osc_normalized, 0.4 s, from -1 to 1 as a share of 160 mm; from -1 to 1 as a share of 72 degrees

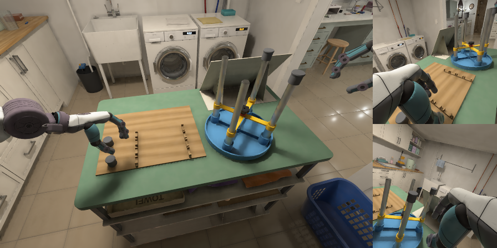R 702 -430 342, 11 38 -92, 75 57 32, 40, tips 22 28 153, 30 88 154, 6 88 154. L 547 292 141, -8 -41 -91, -95 30 -5, 51, tips 22 -23 153, 30 -94 154, 6 -94 154. Base. Head 6 46. Camera 199 8 618, 69 7 -72, 10 -99 0

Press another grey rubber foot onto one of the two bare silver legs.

[0.000, 0.000, 0.000, 0.000, 0.000, 0.000, 0.32, 0.000, 0.000, 0.000, 0.000, 0.000, 0.000, 0.000, 0.000, 0.000, -0.079, 0.275, -0.210, -0.003, -0.001, 0.044, 0.15, 0.000, 0.000, 0.000, 0.000, 0.000, 0.000, 0.000, 0.000, 0.000, 0.000, 0.000, 0.000, 0.000, 0.000]
